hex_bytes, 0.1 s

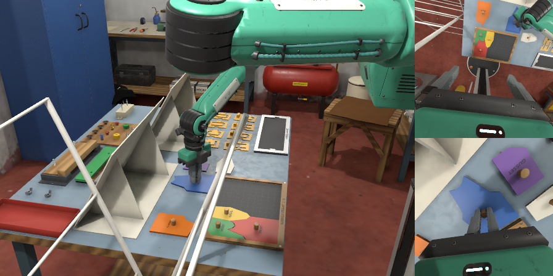R -43 713 1121, 0 100 0, 69 0 72, 14. L 107 262 894, 0 100 0, 21 0 98, 110. Base. Camera 735, 0 45 89, 100 0 0

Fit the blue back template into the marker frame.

7FD7FE7E1800800800FFE800800800800800800000800800800
